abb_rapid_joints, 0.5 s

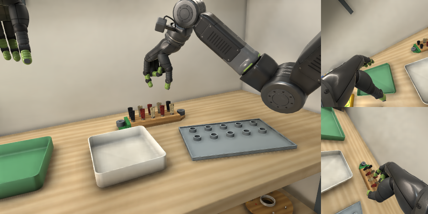R joints 34 19 -13 104 22 -95 12, 531 -221 161, 1 0 -100, 99 11 1, 31, tips 15 15 124, 15 79 125, 6 43 74, -10 40 66, -21 39 60. L joints 95 33 -85 89 68 -71 46, 580 109 288, 0 0 -100, -98 21 0, 96, tips 15 12 123, 21 -106 124, 4 -106 125, -13 -107 122, -28 -104 102. Torso joints 381. Camera 62 254 322, 66 -67 -33, -73 -68 -7
T_ROB_R: MoveAbsJ [34.4,19.3,-12.6,104.3,21.9,-95.4,12.0], vmax, fine, tool0;
T_ROB_R: g_MoveTo 31.1;
T_ROB_R: Set_thumb [15.2,15.0,124.1];
T_ROB_R: Set_index [15.1,78.9,125.4];
T_ROB_R: Set_middle [6.4,43.2,73.8];
T_ROB_R: Set_ring [-10.0,40.1,66.2];
T_ROB_R: Set_little [-21.1,38.9,59.5];
T_ROB_L: MoveAbsJ [95.0,32.9,-84.5,88.6,67.8,-71.5,46.2], vmax, fine, tool0;
T_ROB_L: g_MoveTo 96.0;
T_ROB_L: Set_thumb [15.0,12.0,123.1];
T_ROB_L: Set_index [21.1,-105.6,124.2];
T_ROB_L: Set_middle [4.0,-106.2,125.3];
T_ROB_L: Set_ring [-12.6,-106.9,121.5];
T_ROB_L: Set_little [-28.1,-104.4,102.2];
Set_torso [381.0];

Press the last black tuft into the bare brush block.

T_ROB_R: MoveAbsJ [28.5,21.8,-9.4,117.2,20.3,-103.5,18.2], vmax, fine, tool0;
T_ROB_R: g_MoveTo 50.4;
T_ROB_R: Set_thumb [15.1,0.4,124.1];
T_ROB_R: Set_index [15.1,93.8,125.5];
T_ROB_R: Set_middle [6.4,43.2,73.9];
T_ROB_R: Set_little [-20.9,38.9,59.6];
T_ROB_L: MoveAbsJ [95.0,32.8,-84.5,88.4,67.8,-71.4,46.2], vmax, fine, tool0;
